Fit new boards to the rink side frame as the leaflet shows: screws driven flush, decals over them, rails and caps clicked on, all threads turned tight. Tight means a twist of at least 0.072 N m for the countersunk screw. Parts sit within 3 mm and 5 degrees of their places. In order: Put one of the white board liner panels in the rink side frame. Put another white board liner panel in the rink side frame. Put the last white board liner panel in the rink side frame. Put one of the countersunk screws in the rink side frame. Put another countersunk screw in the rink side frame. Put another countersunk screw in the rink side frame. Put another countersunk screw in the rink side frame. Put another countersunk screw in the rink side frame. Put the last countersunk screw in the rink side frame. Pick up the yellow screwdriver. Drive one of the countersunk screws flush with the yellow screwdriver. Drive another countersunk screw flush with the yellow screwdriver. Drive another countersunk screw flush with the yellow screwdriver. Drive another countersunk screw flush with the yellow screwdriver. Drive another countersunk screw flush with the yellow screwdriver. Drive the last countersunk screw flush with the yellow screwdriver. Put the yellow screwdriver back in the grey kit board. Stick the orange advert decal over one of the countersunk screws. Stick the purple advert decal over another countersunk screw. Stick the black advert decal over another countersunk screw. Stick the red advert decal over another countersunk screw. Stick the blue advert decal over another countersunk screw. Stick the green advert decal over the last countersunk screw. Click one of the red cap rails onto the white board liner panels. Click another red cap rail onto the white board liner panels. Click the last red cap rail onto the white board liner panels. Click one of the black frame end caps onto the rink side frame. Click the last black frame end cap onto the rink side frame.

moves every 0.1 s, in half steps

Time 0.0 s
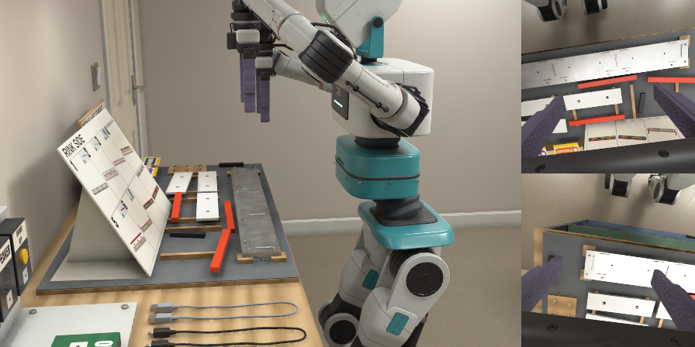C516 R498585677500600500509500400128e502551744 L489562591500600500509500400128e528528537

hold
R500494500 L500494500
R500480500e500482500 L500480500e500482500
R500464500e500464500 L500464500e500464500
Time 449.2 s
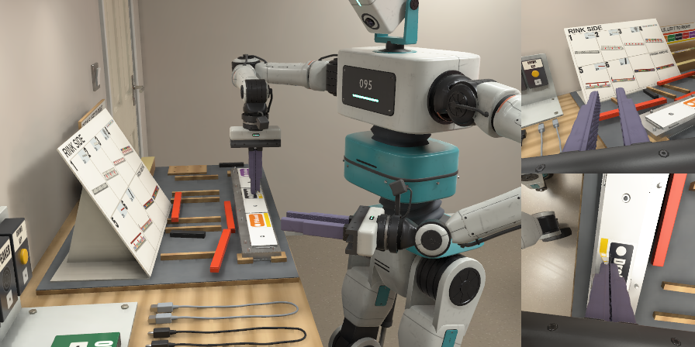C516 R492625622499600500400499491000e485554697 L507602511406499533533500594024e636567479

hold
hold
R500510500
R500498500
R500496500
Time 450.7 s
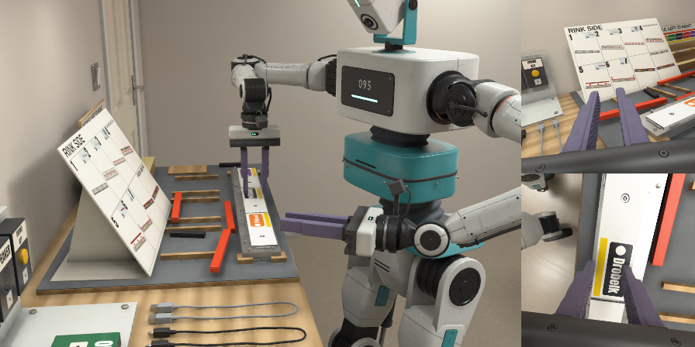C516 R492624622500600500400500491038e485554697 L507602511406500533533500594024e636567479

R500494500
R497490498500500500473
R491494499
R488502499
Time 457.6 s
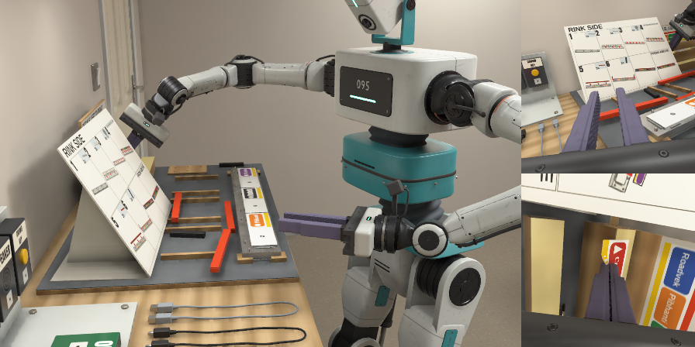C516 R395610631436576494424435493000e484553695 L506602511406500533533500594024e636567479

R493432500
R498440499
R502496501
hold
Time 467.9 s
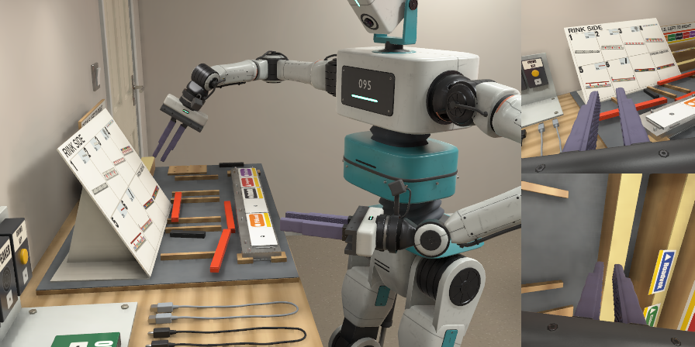C516 R422611660447585495416447493014e506554720 L507602511406500533533500594024e636567479

R394480506497500528500
R404478506498500526500
R426486506499500522500
R450490503498500516500
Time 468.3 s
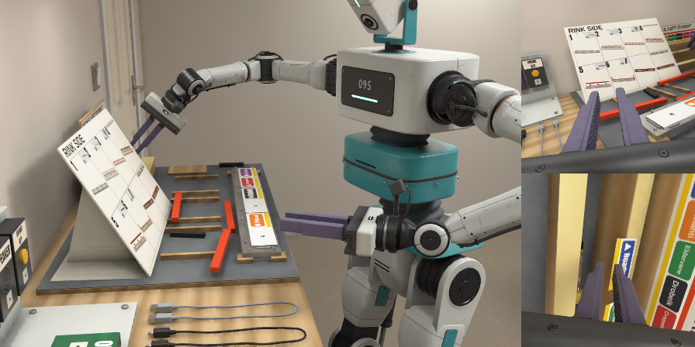C516 R401607662432573494427432493014e502553717 L507602511406500533533500594024e636567479

R477494501
R494498498
hold
hold
R490512500
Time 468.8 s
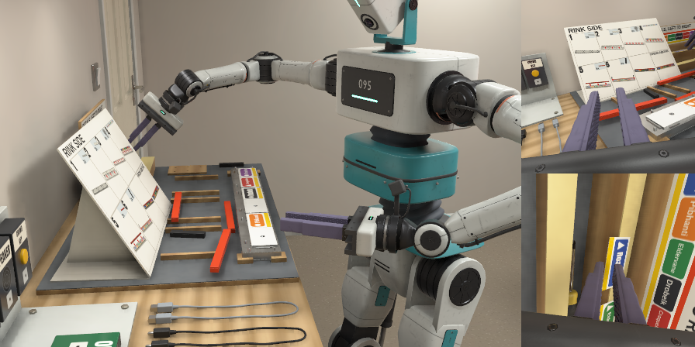C516 R399606661431572494428430494014e501554716 L507602511406500533533500594024e636567479

R481520499
R480522497
R482516497
R488502499
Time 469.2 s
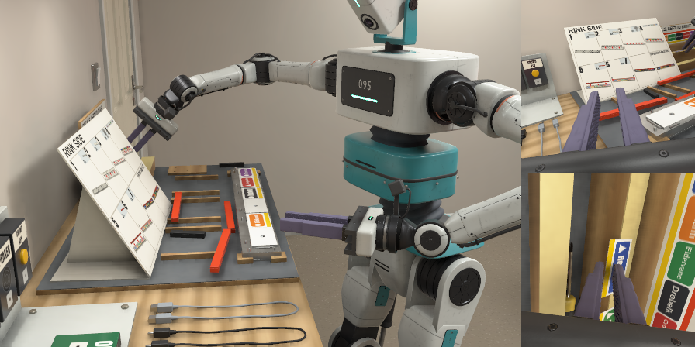C516 R395610661431572494428430494014e498554714 L507602511406500533533500594024e636567479

R490488500
R487486498
R482492497
R484504498
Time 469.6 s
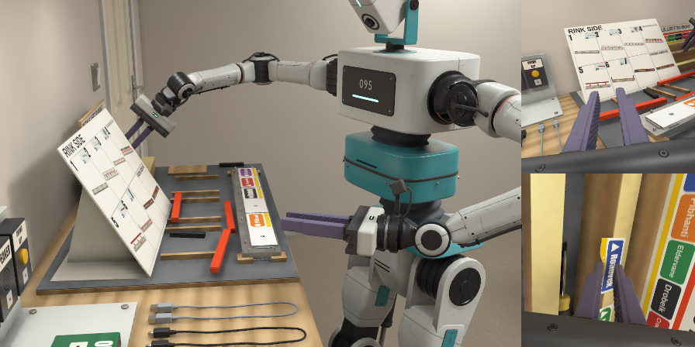C516 R393607661431572494428430494014e497554713 L507602511406499533533500594024e636567479

R491518499500500500486
hold
R503500502
hold
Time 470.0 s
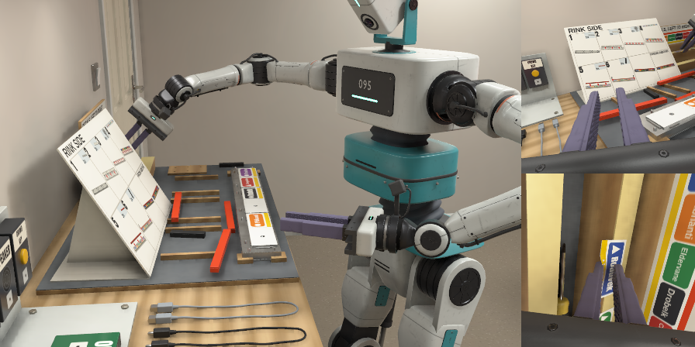C516 R392610661431572494429430494014e497554712 L507602511406500533533500594024e636567479

hold
hold
hold
hold
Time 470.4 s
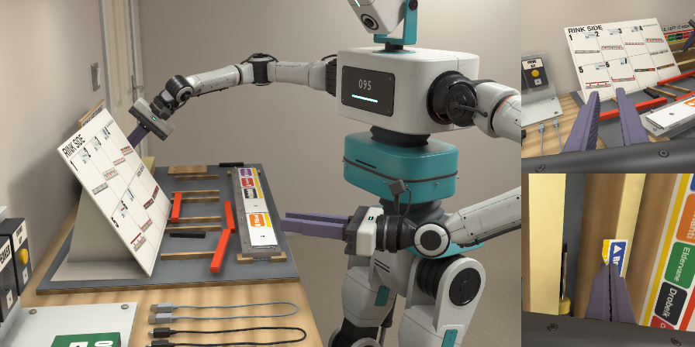C516 R392610661431572494428431494000e497554712 L507602511406500533533500594024e636567479

R497488500
R497480500
R496472499
R496464499
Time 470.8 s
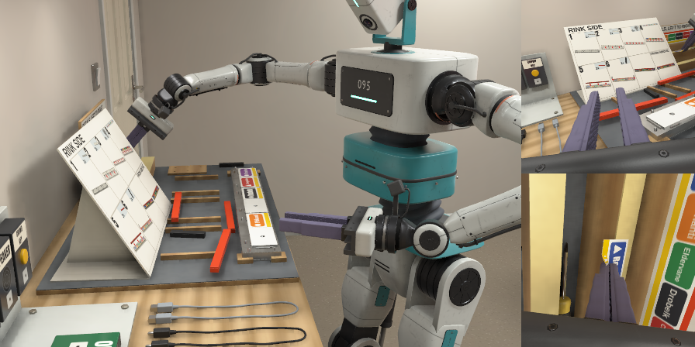C516 R392610661433574494427432493000e497554712 L506602511406500533533500594024e636567479

R496460499
R494456498
R494452498
R494448498
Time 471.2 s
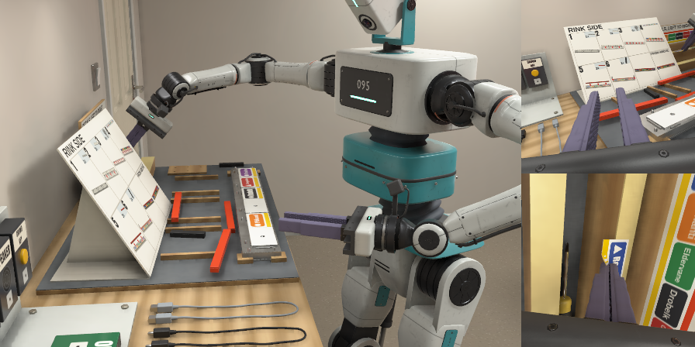C516 R392610661435575494425434493000e496554711 L506602511406500533533500594024e636567479

R494444498
R493440500
R493436500
R491432499
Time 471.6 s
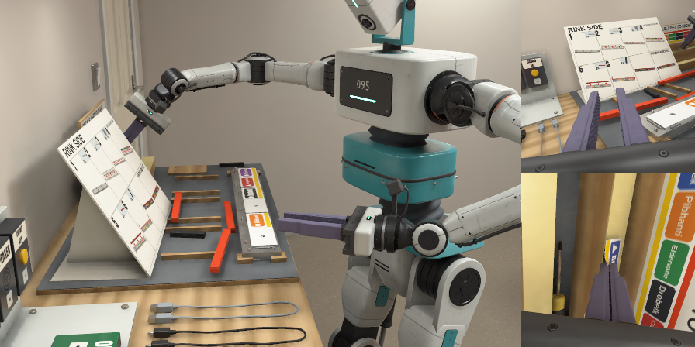C516 R390602661432573493428431494000e496553711 L506602511406500533533500594024e636567479

R503454500
R500496500
hold
hold
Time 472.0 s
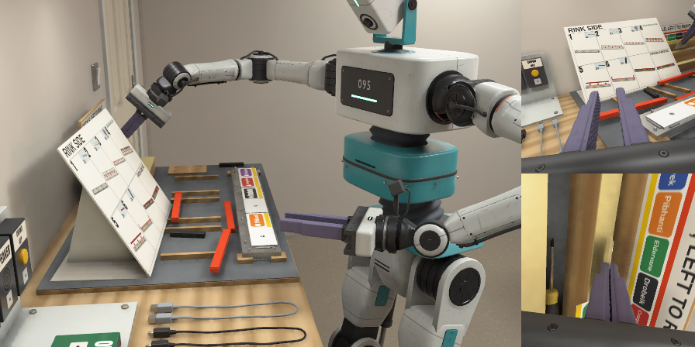C516 R391601661431572494428431494000e497553712 L507602511406500533533500594024e636567479

hold
hold
hold
hold
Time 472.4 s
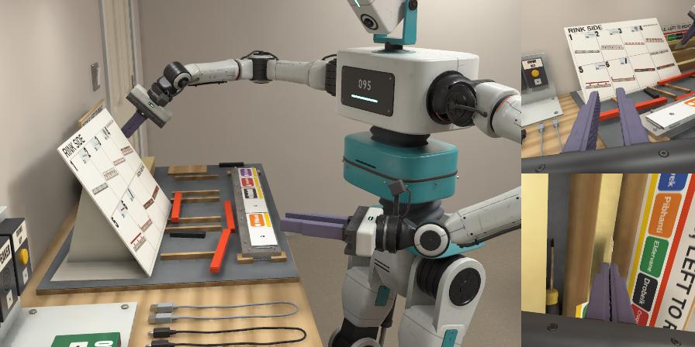C516 R391601661431572494429430494000e497553712 L507602511406500533533500594024e636567479

R528492486
R558484471500500497500
R578476461501500496500
R586474454502500494500e511488508
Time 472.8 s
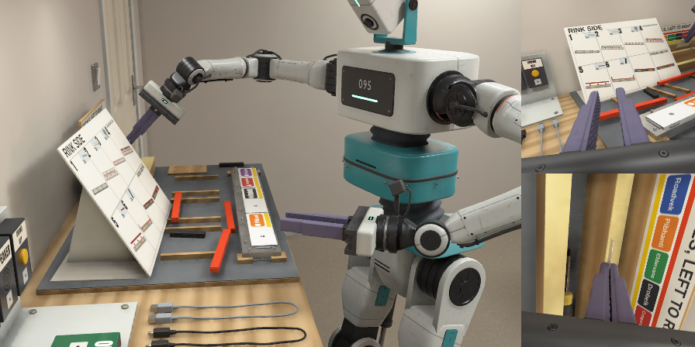C516 R402598655432573494428431494000e499552714 L507602511406500533533500594024e636567479

R589476449500500493500e505486504
R590480445500500493500
R589486439500500493500
R585490431501500491500
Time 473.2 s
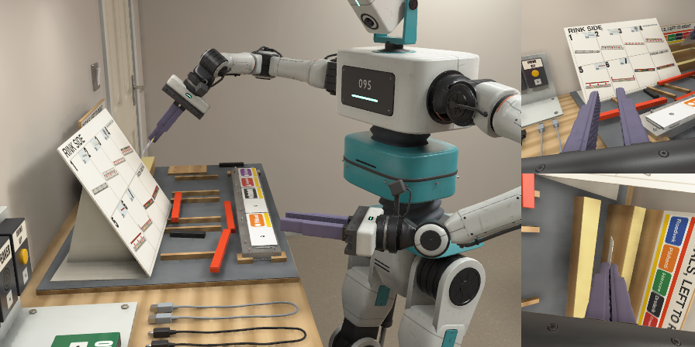C516 R421593644435575494425434493000e499550714 L507602511406500533533500594024e636567479

R580494425500500490500
R578498421500500490500
R575500421501500491500e453478439
R573502420501500491500e454472434
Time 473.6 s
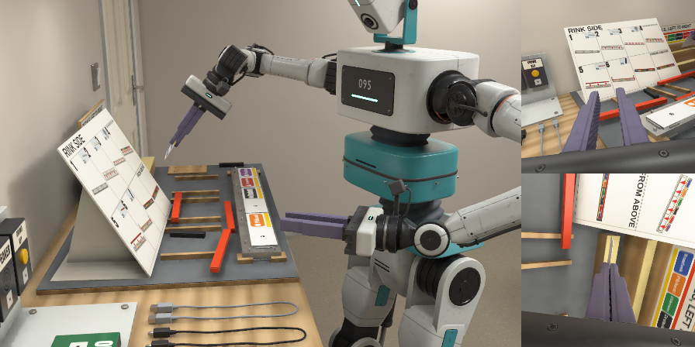C516 R440592625440580495421440493000e491547705 L507602511406500533533500594024e636567479

R572502419500500490500
R573502420500500490500
R573502420501500491500
R573502420501500491500
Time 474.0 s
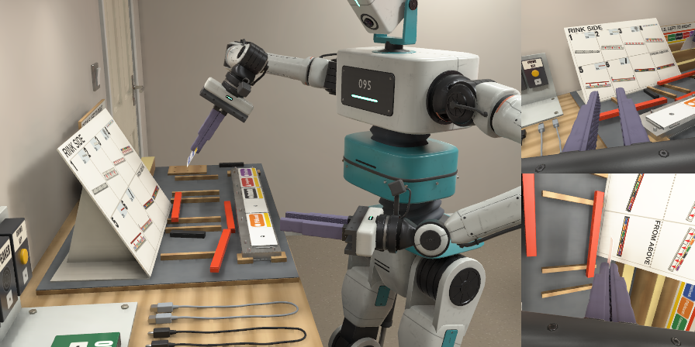C516 R454593610445583495417444493000e481542687 L507602511406500533533500594024e636567479

R573502420500500490500
R573502420500500490500
R573502420500498490500e491468397
R572500419501498491500e500454401
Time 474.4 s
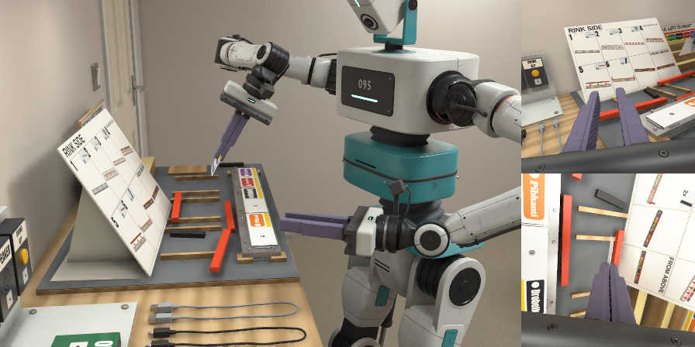C516 R472593590451587496413451492000e476538665 L507602511406500533533500594024e636567479

R573500420501500491500e507462399
R573502420499500492500e516462403
R569508419499500492500e521470407
R564514416500498490500e523488408
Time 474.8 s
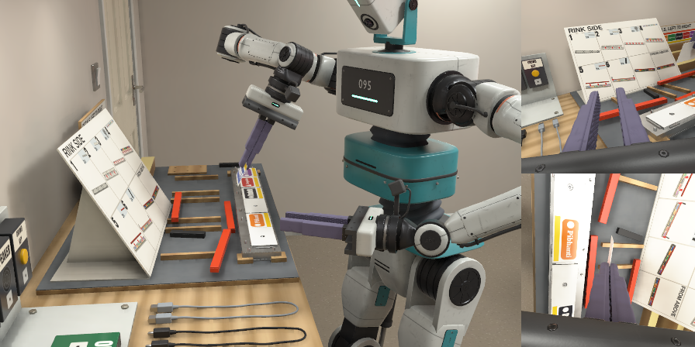C516 R486594575456590497411455493000e480529643 L507602511406500533533500594024e636567479

R553530415500498490500e522514409
R540546415499500492500
R523562421499500492500
R510568425499498492500
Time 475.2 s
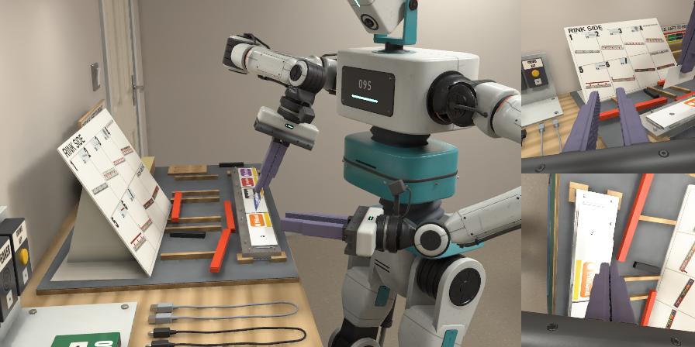C516 R496605555463593498408463492000e485534624 L507602511406500533533500594024e636567479

R503560442
R501544458498500496500
R498524479498500499500
hold
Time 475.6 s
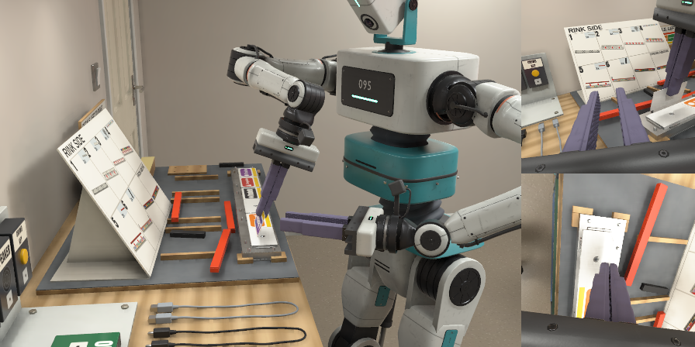C516 R496613547465594498407465492000e488541616 L507602511406500533533500594024e636567479

hold
hold
hold
hold
R503514500
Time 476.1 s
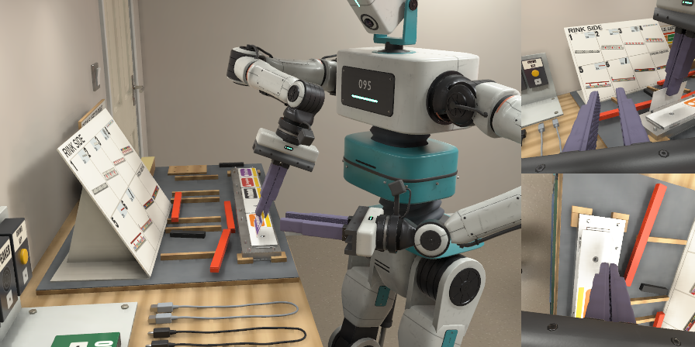C516 R496613547465593497407464492000e487541617 L507602511406500533533500594024e636567479

R506526502500498497500
R512530501500498490500
R516526502501500481500
R514526501502500474500
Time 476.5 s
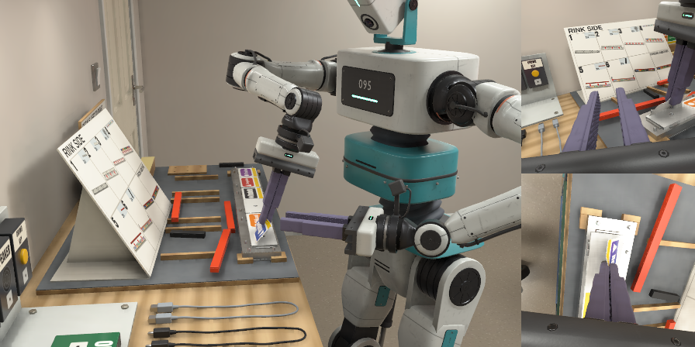C516 R498618548471596497405471491000e486545617 L507602511406500533533500594024e636567479

R507524500501500471500
R503520500503500472500
R500518500502500477500
R500514500501500486500
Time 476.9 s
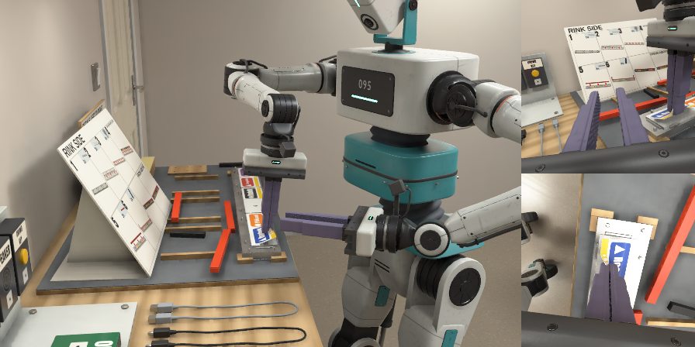C516 R499623548491600499401491491000e484551620 L507602511406500533533500594024e636567479

R499510502
R500506500
hold
hold
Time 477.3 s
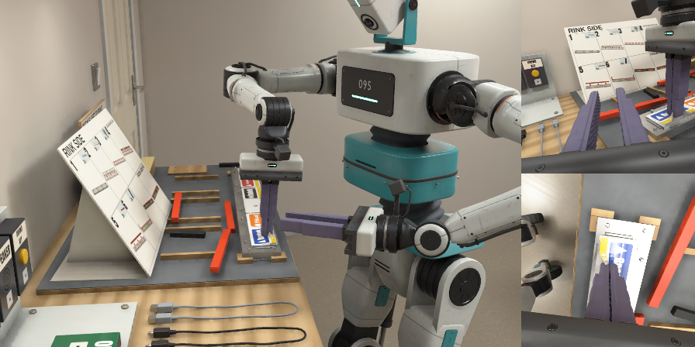C516 R499625548493600499401493491000e484552621 L507602511406500533533500594024e636567479

hold
R502498501500500493500
R502498501501500486500
R499500502
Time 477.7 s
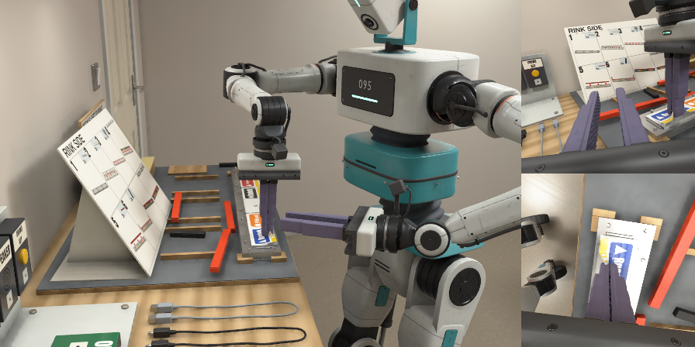C516 R499624548498600499400498491000e483553621 L507602511406500533533500594024e636567479

R499504502501500496500
R500510500
R500514500
R500520500
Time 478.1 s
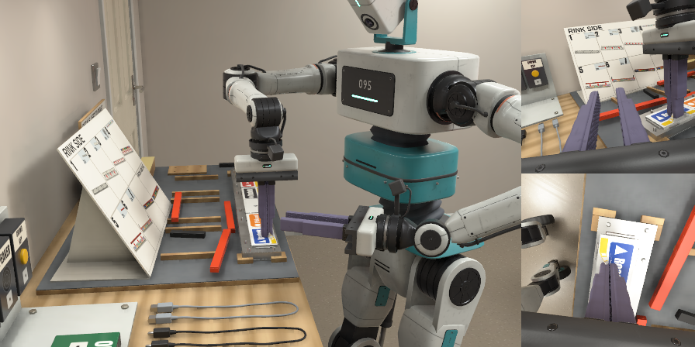C516 R499625548500600499400500491000e483554622 L507602511406500533533500594024e636567479

R500524500
hold
hold
R500510500
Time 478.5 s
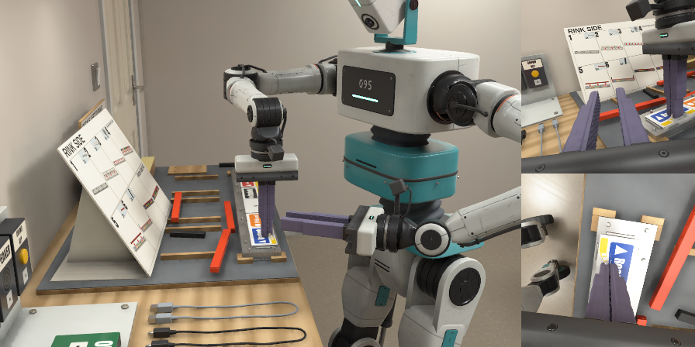C516 R499625548500600499400500491000e483554622 L507602511406500533533500594024e636567479

R500498500
R500496500
hold
hold
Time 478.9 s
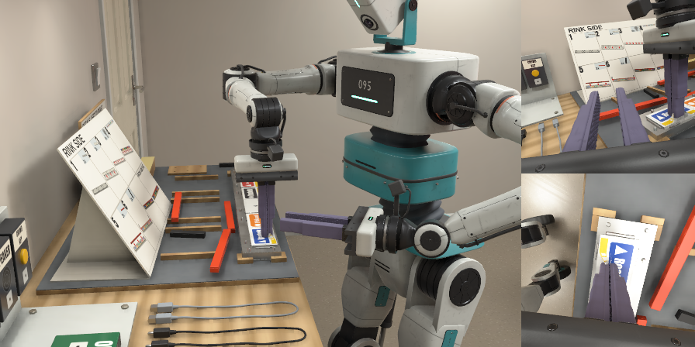C516 R499625548500600500400500491000e483554622 L507602511406500533533500594024e636567479

hold
R500496500500500500538
hold
hold
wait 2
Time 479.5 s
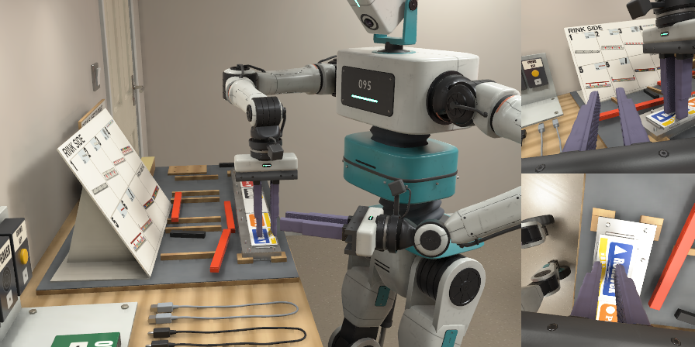C516 R499624548500600499400500491030e483553622 L507602511406500533533500594024e636567479

hold
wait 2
R500500500
R497494498
R494490498500500500473
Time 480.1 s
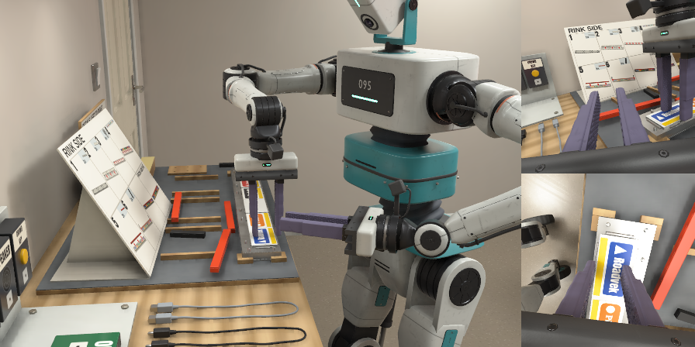C516 R499624548500600500400500491038e483553622 L507602511406500533533500594024e636567479

R491494499
R488502499
R493516500
R497526498
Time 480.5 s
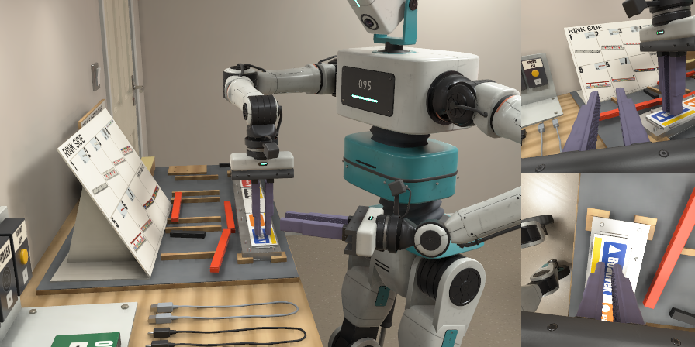C516 R497624548501600500400500491011e483553622 L507602511406500533533500594024e636567479

R501508486
R503494472
R503492462
R502496467
